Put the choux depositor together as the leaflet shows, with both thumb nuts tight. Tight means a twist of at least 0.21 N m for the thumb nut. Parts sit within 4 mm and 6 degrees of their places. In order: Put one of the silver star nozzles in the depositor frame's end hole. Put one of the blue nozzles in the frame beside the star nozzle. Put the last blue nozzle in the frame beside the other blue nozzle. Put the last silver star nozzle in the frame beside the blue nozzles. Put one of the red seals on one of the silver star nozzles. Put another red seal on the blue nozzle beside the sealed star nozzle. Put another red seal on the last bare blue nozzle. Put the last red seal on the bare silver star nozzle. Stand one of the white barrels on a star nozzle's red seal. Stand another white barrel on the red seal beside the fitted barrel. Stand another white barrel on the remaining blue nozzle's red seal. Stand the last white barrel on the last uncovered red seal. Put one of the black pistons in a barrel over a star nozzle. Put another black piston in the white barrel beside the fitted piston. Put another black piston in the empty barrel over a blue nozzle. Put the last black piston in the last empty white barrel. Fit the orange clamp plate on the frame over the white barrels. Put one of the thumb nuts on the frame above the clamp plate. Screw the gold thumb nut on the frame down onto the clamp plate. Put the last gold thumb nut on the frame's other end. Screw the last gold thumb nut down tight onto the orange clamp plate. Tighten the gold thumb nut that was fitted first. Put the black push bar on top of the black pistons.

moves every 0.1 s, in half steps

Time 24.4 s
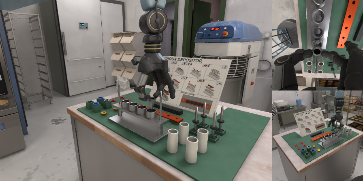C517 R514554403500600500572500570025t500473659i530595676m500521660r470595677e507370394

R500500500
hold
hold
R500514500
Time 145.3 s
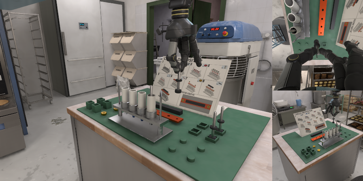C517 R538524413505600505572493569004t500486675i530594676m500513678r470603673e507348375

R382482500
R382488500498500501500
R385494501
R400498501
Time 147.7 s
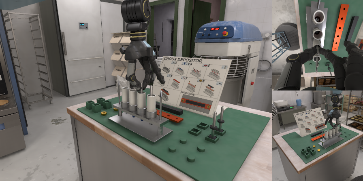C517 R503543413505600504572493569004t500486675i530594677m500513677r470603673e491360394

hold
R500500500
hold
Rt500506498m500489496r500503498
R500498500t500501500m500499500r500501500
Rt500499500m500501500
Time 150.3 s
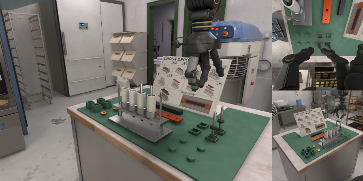C517 R554537394504600504572494569022t500476675i530624657m500522678r470624657e530359367

R580570469
R557574478
R530566488
R510544496
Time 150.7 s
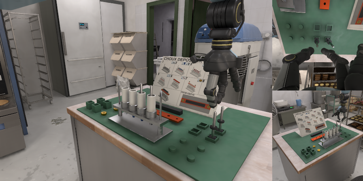C517 R569552388503600504572495570022t500476675i530624657m500522678r470624657e544372365

hold
R500502500
hold
R500500500
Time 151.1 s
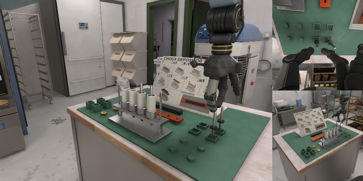C517 R569555388504600504572494569022t500476675i530624657m500522678r470624657e545374365

hold
R501508502
R501518502
R500530500
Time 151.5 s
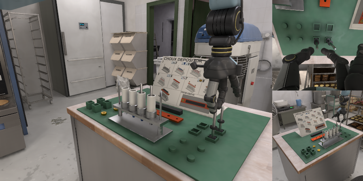C517 R570556388504600504572494569022t500476675i530624657m500522678r470624657e545375366

R498538501t500501500m500499500
R497538499t500504500m500496500
R499534498
R500520500t500504500m500496500
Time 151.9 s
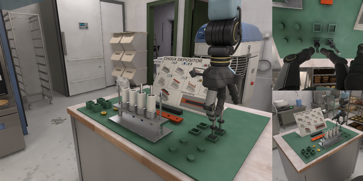C517 R569564388504600504572495569017t500479675i530624657m500519678r470624657e547382368

Rt500504500m500496500
Rt500504500m500496500
Rt500504500m500496500
Rt500504500m500496500
Rt500499500m500499500
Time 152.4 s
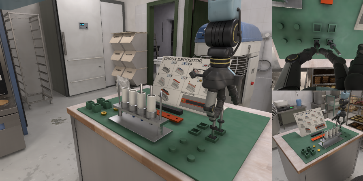C517 R569565388504600504572494569008t500484676i530624657m500514678r470624657e548383369

Rt500503499i500498502m500493497r500498501
Rt500509496i500493506m500485493r500493506
Rt500514494m500479490r500493506
Ri500492506m500481491r500492506
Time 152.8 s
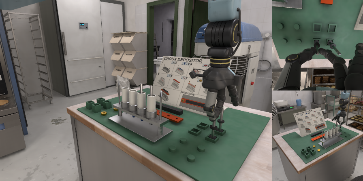C517 R569565388504600504572494569005t500484675i530619661m500512677r470619662e548383369

Ri500492506r500492506
R500490500i500492506r500492506
R500474500i500492505r500492505
R500450500i500492505r500492505
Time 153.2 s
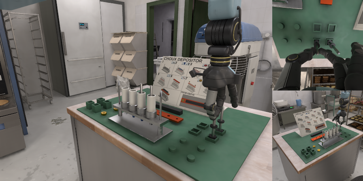C517 R569563388504600504572494569004t500485675i530610668m500512677r470610669e547381368

R497424502i500492505r500492505
R490402504i500492505r500492505
R481392507i500492504r500493504
R471394514
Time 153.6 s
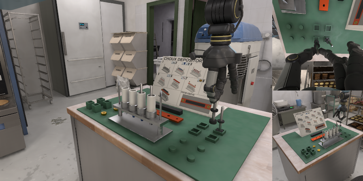C517 R568548389504600504572494569004t500485675i530602673m500512677r470601674e539365363

R459398521
R448406526i500497501
R435414529
R424426533
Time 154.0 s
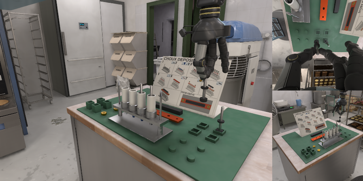C517 R559528393505600504572494569004t500485675i530596676m500512677r470598675e524349361

R414436540
R409448543
R405460545
R401470545
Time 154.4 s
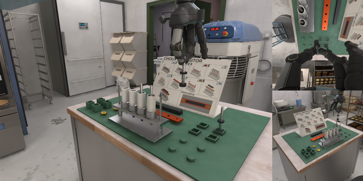C517 R539514402505600504572494569004t500485675i530595676m500512677r470598675e507339363

R399478546
R398484547
R398490547
R398498547
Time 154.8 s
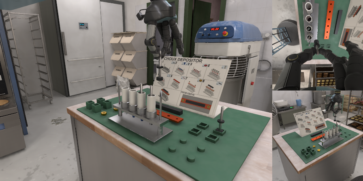C517 R519511411504600504572494569004t500485675i530595676m500512677r470598675e491336368

R398504547
R404518543
R414534540
R435546529
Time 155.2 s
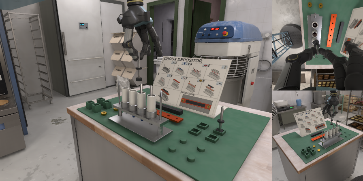C517 R501513419504600504572494569004t500485675i530595676m500512677r470598675e478339377

R464548518
R487538506
hold
hold
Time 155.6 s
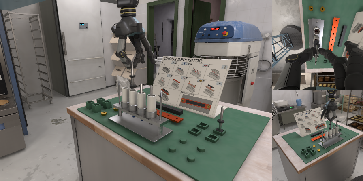C517 R494522422504600503572495569004t500485675i530595676m500512677r470598675e476344383

hold
hold
R500506500
R500514500503500501500
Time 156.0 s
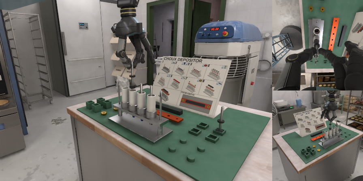C517 R494522422504600504572494569004t500485675i530595676m500512677r470598675e476344383

R499520498
R499522498
R500528500
R500536500
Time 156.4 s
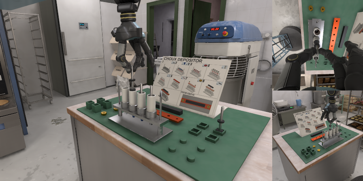C517 R494526422504600505572494569004t500485675i530595676m500512677r470598675e478347386

R502544499
R502548499
R500548500
R499546498
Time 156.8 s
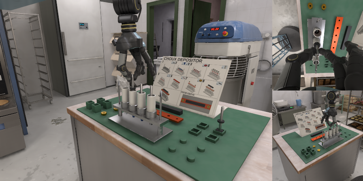C517 R494535422504600505572494569004t500485675i530595676m500512677r470598675e481355393

R500540500
R502532499
R500518500
hold
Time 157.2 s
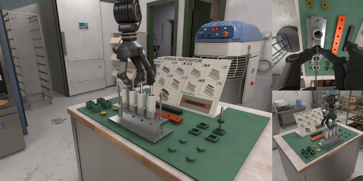C517 R494543422504600505572494569004t500485675i530595676m500512677r470598675e482361397

hold
hold
hold
R502498499t500507497m500490496
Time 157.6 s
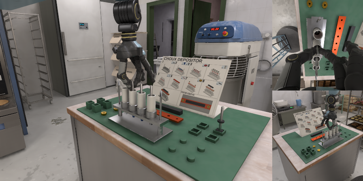C517 R494543422504600505572494569004t500485675i530595676m500512677r470598675e482361397

Rt500500501m500499500
R500498500t500499500m500501500
hold
R500498500t500499499m500500499
R500496500t500501499m500498499
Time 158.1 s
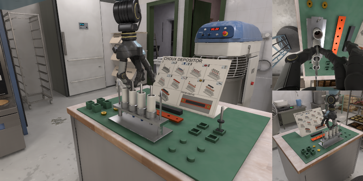C517 R494543422504600505572494569009t500483675i530595676m500514677r470598675e482361397

R502486499t500498500m500502500
R500476500t500493500i500508496m500507500r500507496
R500464500t500492500i500516491m500508500r500515491
R502458499t500495501i500517490m500506501r500516490
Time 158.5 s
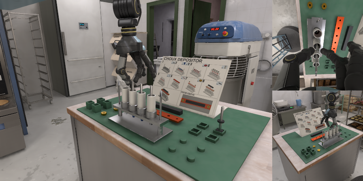C517 R494539422504600505572494569018t500478675i530602672m500519677r470604672e481357394

R517458497i500516490r500515489
R536466489i500512491r500513490
R567478482i500510492r500510492
R593492475i500508494
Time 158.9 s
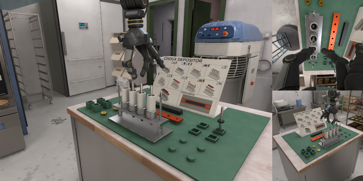C517 R503531420504600505572493569023t500476676i530621660m500522678r470623659e485351388

R608498473
R610502472r500501499
R610504472
R608506473
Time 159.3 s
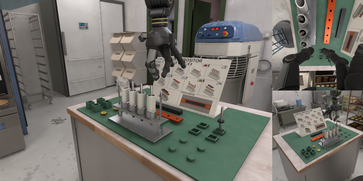C517 R523532415504600505572494569023t500476676i530625657m500522678r470624657e503352382

R610508472
R610510472
R610514472
R608516473499502498500
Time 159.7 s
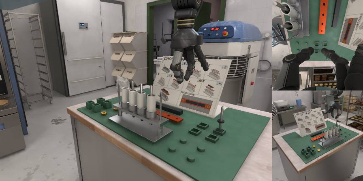C517 R548534409504600505572494569023t500476676i530624657m500522678r470624657e519356374

R608520473
R606524474
R602534471500500500500
R599544474
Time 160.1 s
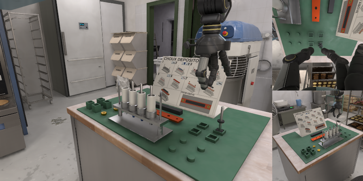C517 R569540403504600504572495569023t500476676i530624657m500522678r470624657e533363368

R587558477
R570566484
R543564490
R520550495
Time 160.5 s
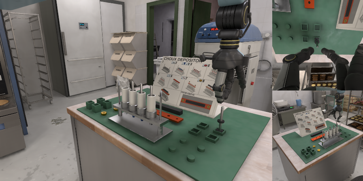C517 R582553400503600504572495569023t500476676i530624657m500522678r470624657e546376366

R506528499
hold
R498500501
hold
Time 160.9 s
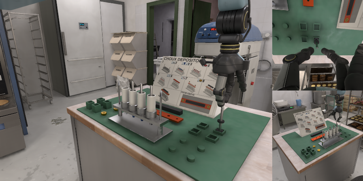C517 R582555400504600504572494569023t500476676i530624657m500522678r470624657e547379367

hold
R500508500
R500518500
R499532498
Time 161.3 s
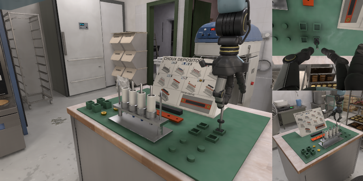C517 R582557400504600504572494569023t500476676i530624657m500522678r470624657e547380367

R500536500t500502500m500498500
R498538501t500505500m500495500
R500532500t500505500m500495500
R500520500t500505500m500495500
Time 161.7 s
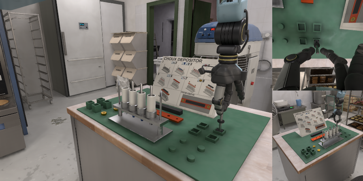C517 R582564400504600504572494569016t500479676i530624657m500519678r470624657e549387369

Rt500505500m500494500
R500500500t500505500m500495500
Rt500505500m500494500
Rt500501499m500498499
Rt500505497i500499501m500490495r500497502
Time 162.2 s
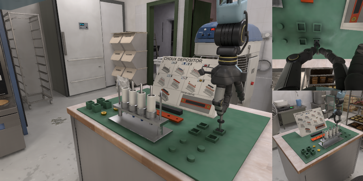C517 R582565400504600504572494569007t500484676i530624657m500514679r470624657e550387369

Rt500511495i500495504m500482491r500493506
Rt500514494i500491508m500478490r500492506
Rr500492506
Ri500492506m500480491r500492506
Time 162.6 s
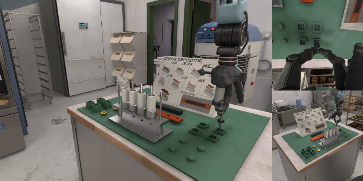C517 R582565400504600504572494569004t500485675i530617664m500512677r470616664e550388369

Ri500492506r500492505
R500490500i500492505r500492505
R500474500i500493505r500492505
R498448501r500492505
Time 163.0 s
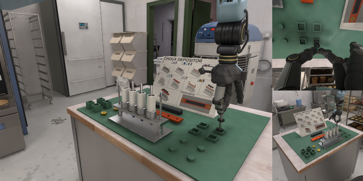C517 R582564400504600504572494569004t500485675i530609670m500512677r470608669e549386369

R493422500i500496503r500492505
R485402502i500501499r500491504
R475392509
R459394514
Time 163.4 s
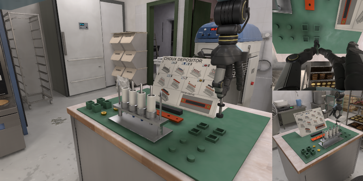C517 R579545401504600505572494569004t500485675i530604673m500512677r470596675e542370365

R446400519
R431410522
R422420525
R410432530
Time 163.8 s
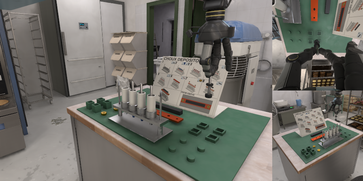C517 R567526405505600505572493569004t500485675i530603673m500512677r470595675e528354364

R404442531498498501500
R398454533
R396462534
R392470534
